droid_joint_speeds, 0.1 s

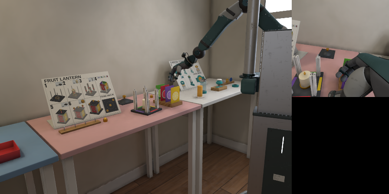R joints -90 33 108 -8 46, 21 633 202, -44 30 -85, 57 82 0, 35, tips 15 22 124, 22 72 126, 4 72 125. Torso joints 691. Base. Camera -1265 44 437, 83 51 -24, 52 -85 -4

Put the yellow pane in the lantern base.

[0.01, -0.01, 0.01, 0.00, 0.00, 0.64, 0.000, 0.000, 0.000, 0.000, 0.000, 0.000, 0.000, 0.000, 0.000, 0.000, 0.304, 0.004, 0.32]
